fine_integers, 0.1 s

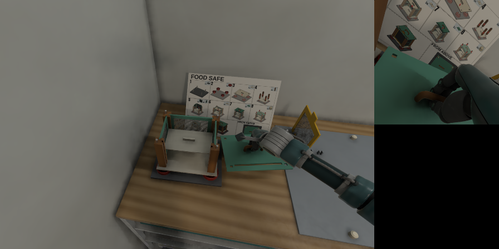R 531 -327 103, 3 -1 -100, 95 -31 3, 0, tips 16 45 122, 24 50 125, 6 46 122, -10 43 56, -22 42 51. Base. Head -6 47. Camera 132 -14 717, 68 -7 -73, -10 -99 0
53084,-32704,10341,25209,18365,269,0,1552,4463,12231,2389,5018,12494,588,4605,12153,-1038,4250,5596,-2186,4191,5084,0,0,0,-1018,8231

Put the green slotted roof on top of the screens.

53025,-32695,11056,25253,18228,364,7,1852,7063,10931,1897,3424,11727,415,3538,11399,-1060,4283,5577,-2148,4190,5085,0,-9,0,-1027,8233
